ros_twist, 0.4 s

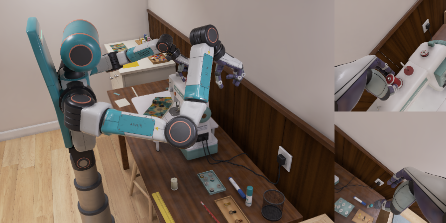R 565 -221 541, 0 0 -100, 100 0 0, 44, tips 15 18 122, 23 77 123, 6 77 123, -9 31 78, -19 32 70. L 585 240 365, 0 0 -100, -97 26 0, 23, tips 15 -29 122, 24 -67 123, 6 -67 122, -8 -31 75, -18 -31 67. Camera 34 -1176 1057, 25 83 -50, 95 -32 -6

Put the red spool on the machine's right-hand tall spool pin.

right_twist: {linear: {x: 0.001, y: 0.000, z: 0.000}, angular: {x: 0.00, y: 0.00, z: 0.00}}
right_gripper: {position: 0.044}
right_thumb: {thumb_x: 0.000, thumb_y: 0.000, thumb_z: 0.000}
right_index: {index_x: 0.000, index_y: 0.000, index_z: 0.000}
right_middle: {middle_x: 0.000, middle_y: 0.000, middle_z: 0.000}
right_ring: {ring_x: 0.000, ring_y: 0.000, ring_z: 0.000}
right_little: {little_x: 0.000, little_y: 0.000, little_z: 0.000}
left_twist: {linear: {x: 0.002, y: 0.001, z: 0.011}, angular: {x: 0.00, y: 0.00, z: 0.00}}
left_gripper: {position: 0.008}
left_thumb: {thumb_x: 0.000, thumb_y: -0.004, thumb_z: -0.001}
left_index: {index_x: 0.000, index_y: 0.006, index_z: -0.001}
left_middle: {middle_x: 0.000, middle_y: 0.008, middle_z: -0.001}
left_ring: {ring_x: -0.001, ring_y: 0.004, ring_z: -0.013}
left_little: {little_x: 0.002, little_y: 0.002, little_z: -0.015}
